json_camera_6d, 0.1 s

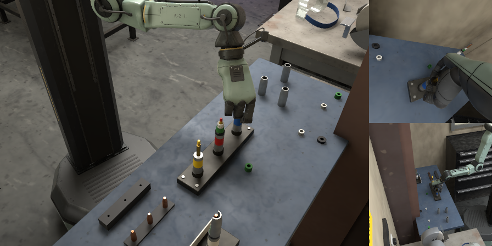R 151 -22 987, 1 65 76, 14 75 -64, 9, tips 22 35 128, 25 72 128, 8 54 75, -14 51 67. Base. Camera 767, 0 -71 -70
{"arm": {"position": [0.151, -0.022, 0.987], "rotation": [0.990, -0.116, 0.085, 0.144, 0.751, -0.645], "gripper": 0.009, "thumb": [0.022, 0.035, 0.128], "index": [0.025, 0.072, 0.128], "middle": [0.008, 0.054, 0.075], "ring": [-0.014, 0.051, 0.067]}, "base": [0.000, 0.000, 0.000]}

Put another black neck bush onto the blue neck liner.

{"arm": {"position": [0.150, -0.026, 0.984], "rotation": [0.989, -0.118, 0.084, 0.145, 0.748, -0.648], "gripper": 0.016, "thumb": [0.022, 0.030, 0.129], "index": [0.023, 0.081, 0.130], "middle": [0.008, 0.053, 0.080], "ring": [-0.014, 0.050, 0.071]}, "base": [0.000, 0.000, 0.000]}
